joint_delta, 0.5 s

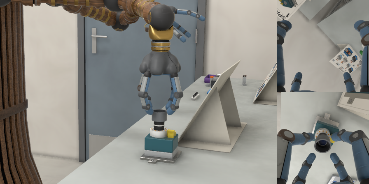R joints -28 88 98 86 92 81 151, 756 -391 1013, 1 0 -100, 88 -48 1, 67, tips 0 -44 179, 43 0 179, 0 43 179, -43 0 179. L joints 67 71 -81 135 -144 88 -119, 708 302 1188, 77 7 -64, -64 -3 -77, 195, tips 0 110 179, 110 0 179, 0 -110 179, -110 0 179. Torso joints 400. Camera 1080 -1786 1341, -27 94 -19, 96 28 2

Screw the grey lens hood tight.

R415543511780737381251507t500497500i504500500m500504500r496500500 L499500500499500500500500t500500500i500500500m500500500r500500500
